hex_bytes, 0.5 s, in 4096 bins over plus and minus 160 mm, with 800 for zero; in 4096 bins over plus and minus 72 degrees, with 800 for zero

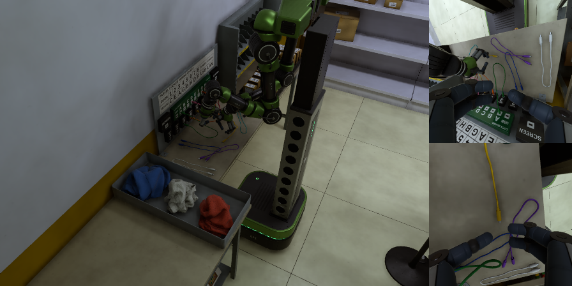R 74 1406 1676, -5 99 -11, 75 -4 -67, 22, tips 0 -20 129, 12 19 131, -12 19 131. L -13 1176 1496, 13 88 46, -63 43 -64, 22, tips 0 20 129, 12 -19 131, -12 -19 130. Base. Camera 1490, 1 67 74, 100 -1 0

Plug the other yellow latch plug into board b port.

8297F293F800800800D168008008008008008008008008007FE8057F9800800800D40800800800800800800800800800800800800
